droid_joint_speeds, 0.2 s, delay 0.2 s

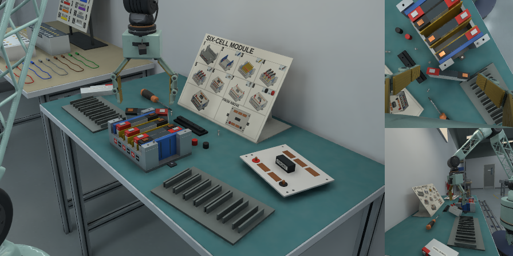R joints 57 31 100 -1 51 163, 431 -633 106, -3 3 -100, 64 77 0, 166. Torso joints 10. Camera -680 3 668, 71 -53 -46, -60 -80 0

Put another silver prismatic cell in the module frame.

[0.00, 0.01, 0.00, 0.00, -0.01, 0.00, 0.06, 0.000]
